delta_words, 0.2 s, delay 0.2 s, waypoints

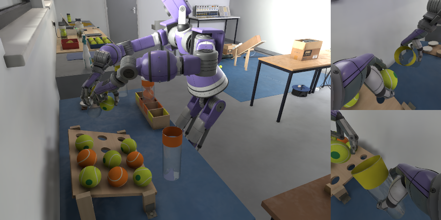R -341 487 1027, 25 94 -22, -76 5 -65, 68, tips 15 5 124, 24 88 126, 6 88 125, -10 43 56. L -250 428 887, -7 96 26, 100 8 -2, 57, tips 15 -10 124, 23 -82 126, 6 -82 125, -10 -43 56. Base. Camera 668, 0 46 89, 100 0 0

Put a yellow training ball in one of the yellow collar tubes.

R left 34 up 7 near 1 tipaway 6 cw 7 tipleft 8 close 15t502534495i499484499m500484497r500499501 L left 27 up 30 away 14 tipaway 7 ccw 16 tipright 1 close 15t501486499i499506500m500509498r500500500 B500500500
